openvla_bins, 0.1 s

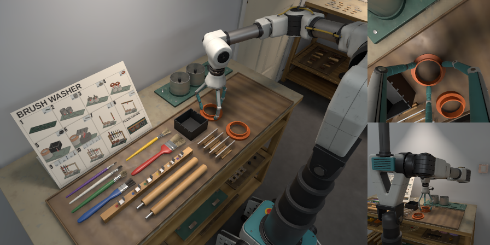R 124 -55 1202, -2 70 72, 96 22 -19, 80, tips 0 -44 198, 41 24 199, -41 24 199. Base. Camera 851, 2 -70 -72

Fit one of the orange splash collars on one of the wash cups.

128 128 128 128 128 128 95 128 127 129 130 129 129 126 129 129 128 128 128
